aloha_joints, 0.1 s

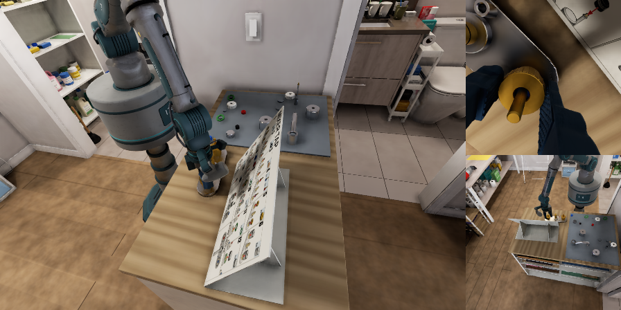R joints 39 51 100 0 29 107, 460 -355 47, -1 0 -100, 55 -83 0, 43. Torso joints 305. Base. Camera 694 -761 615, -23 68 -70, 97 24 -8
[0.689, 0.891, 1.746, -0.004, 0.508, 1.872, 0.47, 0.305, 0.000, 0.000, 0.000]

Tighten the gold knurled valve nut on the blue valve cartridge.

[0.689, 0.890, 1.744, -0.009, 0.503, 1.938, 0.42, 0.305, 0.000, 0.000, 0.000]
